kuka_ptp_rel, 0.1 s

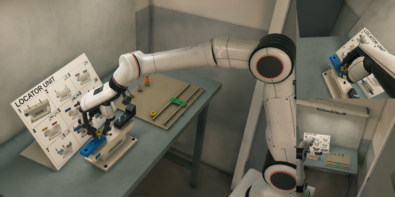R joints -14 12 100 15 42 -52, 643 224 138, 0 0 -100, 78 62 0, 19, tips 21 42 177, 34 82 178, 10 84 178, -14 61 79, -31 60 72. Torso joints 455. Camera -33 748 882, 52 -62 -58, -76 -65 0

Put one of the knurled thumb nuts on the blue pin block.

PTP_REL {A1 -0.02, A2 0.01, A3 0.14, A4 0.13, A5 -0.18, A6 -0.04}
GRIP(4.7)
